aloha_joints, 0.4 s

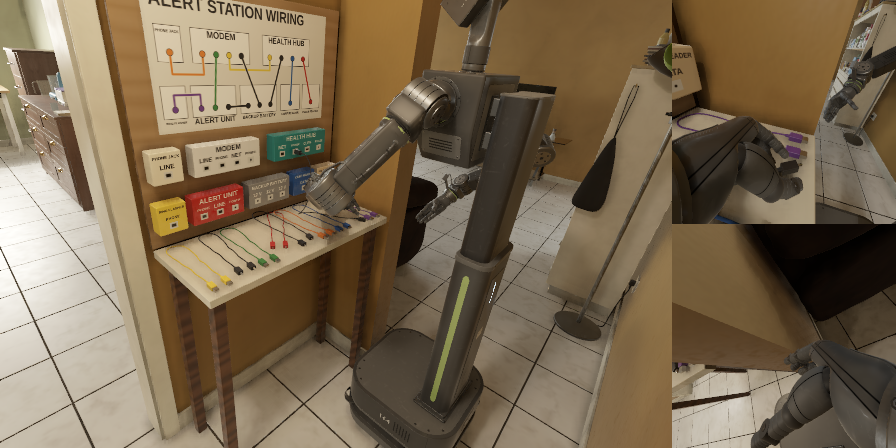R joints -50 42 0 109 97 -33 26, 209 -223 818, -3 94 -33, 70 -21 -68, 81, tips 13 -10 103, 18 89 104, 3 89 105, -11 90 102, -24 88 86. L joints 23 41 -54 94 102 -59 -24, 338 69 872, -63 -38 -68, -53 85 1, 16, tips 13 -19 105, 13 -59 106, 5 -36 62, -8 -34 55, -18 -33 50. Torso joints 830. Base. Camera -367 1015 1386, 58 -68 -44, -74 -67 7
[0.398, 0.721, -0.947, 1.633, 1.783, -1.022, -0.413, 0.20, 0.013, -0.019, 0.105, 0.013, -0.059, 0.106, 0.005, -0.036, 0.062, -0.008, -0.034, 0.055, -0.018, -0.033, 0.050, -0.868, 0.740, -0.006, 1.897, 1.687, -0.580, 0.452, 1.00, 0.013, -0.010, 0.103, 0.018, 0.089, 0.104, 0.003, 0.089, 0.105, -0.011, 0.090, 0.102, -0.024, 0.088, 0.086, 0.830, 0.000, 0.000, 0.000]

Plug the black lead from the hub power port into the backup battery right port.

[0.400, 0.715, -0.951, 1.628, 1.771, -1.022, -0.438, 0.21, 0.012, -0.019, 0.105, 0.013, -0.060, 0.106, 0.005, -0.036, 0.062, -0.008, -0.034, 0.055, -0.018, -0.033, 0.049, -0.868, 0.740, -0.006, 1.896, 1.689, -0.581, 0.450, 1.00, 0.013, -0.010, 0.103, 0.018, 0.089, 0.104, 0.003, 0.089, 0.105, -0.011, 0.090, 0.102, -0.024, 0.088, 0.086, 0.830, 0.000, 0.000, 0.000]
